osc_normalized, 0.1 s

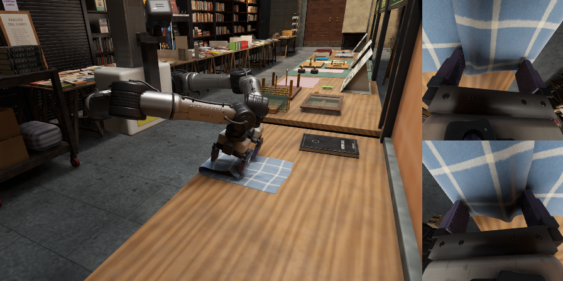R 561 -154 41, -25 -3 -97, 97 6 -25, 92. L 555 -27 42, -25 -2 -97, -97 -6 25, 91. Camera 949 -854 472, -50 77 -40, 85 53 -3

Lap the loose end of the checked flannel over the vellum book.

[0.027, 0.001, 0.038, 0.004, -0.034, 0.001, -0.73, 0.028, 0.005, 0.037, 0.006, -0.032, 0.000, -0.76]
